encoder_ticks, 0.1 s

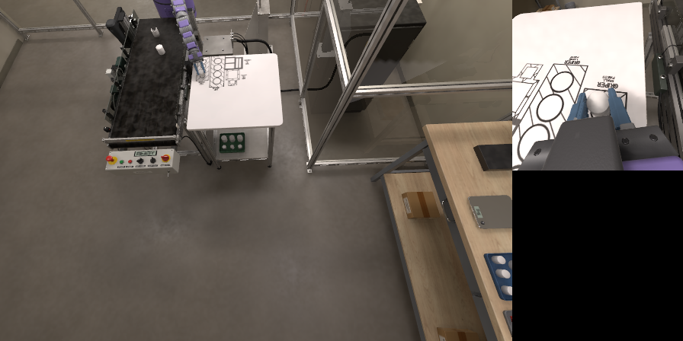R joints -23 35 8 -3 8 10 -5, 949 186 40, 82 15 -56, 17 -98 0, 36. Torso joints 70. Base. Camera 2232 409 1223, -36 3 -93, 17 98 -4
1785,2444,2138,2015,2140,2167,1996,36,70,0,0,2048

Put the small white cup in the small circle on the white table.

1782,2442,2140,2019,2143,2164,1991,30,70,0,0,2048
